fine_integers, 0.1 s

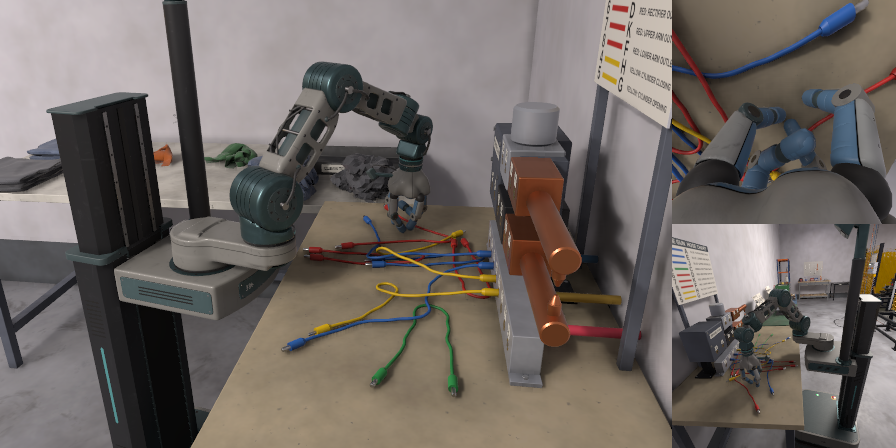R 408 394 23, -6 5 -100, 59 80 0, 4, tips 0 -10 158, 45 0 157, 0 13 157, 23 0 98. Base. Camera 758 -962 601, -35 86 -38, 93 36 -2
40849,39370,2325,-9614,-29160,-384,368,0,-986,15770,4500,0,15749,0,1283,15744,2340,0,9835,0,0,0

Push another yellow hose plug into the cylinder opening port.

40811,39351,2292,-9531,-29188,-369,384,0,-1181,15770,4554,0,15736,0,1204,15721,2348,0,9903,-7,0,-1
